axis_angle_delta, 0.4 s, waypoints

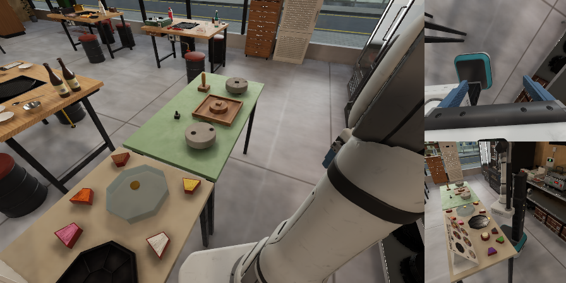R 297 -311 1050, 0 0 -100, 0 -100 0, 110. Base. Camera 4 139 1486, 70 -10 -70, -14 -99 0

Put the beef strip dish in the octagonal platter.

position: 0.1 0.1 0.0
base: 0.0 0.0 8.5
